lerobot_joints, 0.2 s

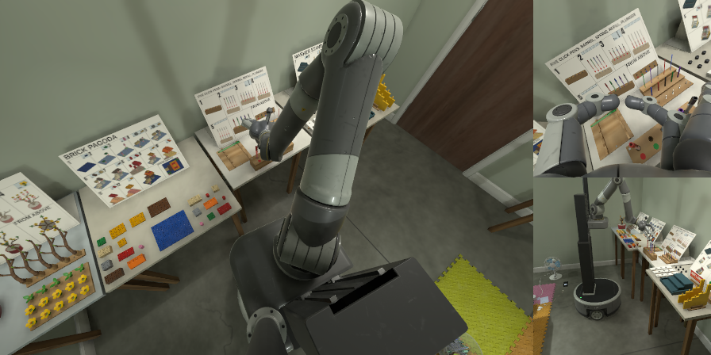R joints 43 40 32 139 21 -68 110, 633 -121 1031, 89 -17 -43, -34 -87 -36, 8, tips 0 -16 157, 30 125 156, 0 15 160, -30 123 158. Torso joints 853. Base. Head -25 60. Camera 0 128 1705, 45 -21 -87, -42 -91 0
{"j1.pos": 43.4, "j2.pos": 39.6, "j3.pos": 31.5, "j4.pos": 138.9, "j5.pos": 20.8, "j6.pos": -67.7, "j7.pos": 109.9, "grip.pos": 5, "thumb_x.pos": 0.0, "thumb_y.pos": -16.2, "thumb_z.pos": 157.3, "index_x.pos": 30.3, "index_y.pos": 125.2, "index_z.pos": 156.4, "middle_x.pos": 0.0, "middle_y.pos": 14.7, "middle_z.pos": 160.0, "ring_x.pos": -30.3, "ring_y.pos": 123.2, "ring_z.pos": 158.4, "t1.pos": 852.6, "forward.pos": 0.0, "left.pos": 0.0, "turn_left.pos": 0.0, "pan.pos": -25.0, "tilt.pos": 59.9}

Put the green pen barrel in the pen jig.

{"j1.pos": 38.1, "j2.pos": 35.0, "j3.pos": 33.0, "j4.pos": 136.0, "j5.pos": 31.8, "j6.pos": -55.6, "j7.pos": 105.5, "grip.pos": 5, "thumb_x.pos": 0.0, "thumb_y.pos": -16.9, "thumb_z.pos": 157.5, "index_x.pos": 30.3, "index_y.pos": 125.2, "index_z.pos": 156.2, "middle_x.pos": 0.0, "middle_y.pos": 14.7, "middle_z.pos": 159.9, "ring_x.pos": -30.3, "ring_y.pos": 124.9, "ring_z.pos": 156.7, "t1.pos": 852.5, "forward.pos": 0.0, "left.pos": 0.0, "turn_left.pos": 0.0, "pan.pos": -25.0, "tilt.pos": 59.9}
